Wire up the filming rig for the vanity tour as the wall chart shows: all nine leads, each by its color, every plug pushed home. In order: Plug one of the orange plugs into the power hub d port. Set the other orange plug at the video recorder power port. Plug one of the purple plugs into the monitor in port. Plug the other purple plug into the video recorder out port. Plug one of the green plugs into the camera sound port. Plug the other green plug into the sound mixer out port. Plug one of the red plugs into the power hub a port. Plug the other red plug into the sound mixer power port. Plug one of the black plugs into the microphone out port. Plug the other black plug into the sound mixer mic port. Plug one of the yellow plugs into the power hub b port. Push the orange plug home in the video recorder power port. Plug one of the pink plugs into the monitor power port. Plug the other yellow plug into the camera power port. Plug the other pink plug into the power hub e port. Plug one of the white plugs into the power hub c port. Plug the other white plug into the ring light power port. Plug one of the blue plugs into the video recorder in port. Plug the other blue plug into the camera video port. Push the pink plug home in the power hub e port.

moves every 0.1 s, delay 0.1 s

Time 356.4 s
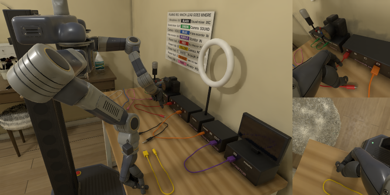C525 R498636362569570484428565474000t530555618i519539621m506545563r490543556l478542551e446528343 L526626498535593492481498402032t515484626i514419627m507456574r490460566l479461559e478545539

Lt501523497i501481497
Li501491498
hold
hold
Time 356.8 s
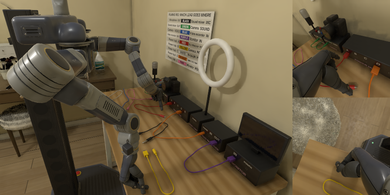C525 R498636362569570484428565474000t530555618i519539621m506545563r490543556l478542551e446528343 L526626498535593492481498402072t515512623i515394624m507456574r490460566l479461559e478545539

L499501499500502500500t500496501i500504501
L498502498501504500500t500489502i500511502
L498504496501506501500t500487501i500512501
L498506494500508501500t500488498i500513495
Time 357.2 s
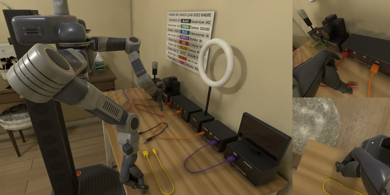C525 R498636362569570484428565474000t530555618i519539620m506545563r490543556l478542551e446528343 L525627496534594491476499403057t516502625i515405626m507456574r490460566l479461559e478546539

L497509492500510501500t500490494i500511491
L497510491501512502500t500490487i501513483
L497510491501513502500t500489485i501511487
L497511491501512502500t500489488i501510492
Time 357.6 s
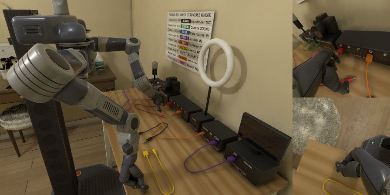C525 R498636362569570484428565474000t530555618i519539620m506545563r490543556l478542551e446528343 L524632492529595486459499409033t516488613i516422610m507456574r490460566l479461559e478546538

L497510492500510502500t501487493i501510498
L498507493500509502500i501505499
L498505495500507501500t501496499i501505500
L499504496500505500500i500502500
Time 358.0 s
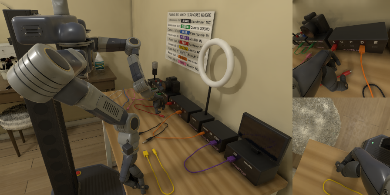C525 R498636362569570484428565474000t530555618i519539620m506545563r490543556l478542551e446528343 L524636488524596483447498415017t517476606i517431607m507456574r490460566l479461559e478547538

hold
Lt500498500
Lt500499500i501502500
Lt500496499i501506498m500500498r500500498l500500499
Lt500499500i500502500m499500500r500500501l500500501
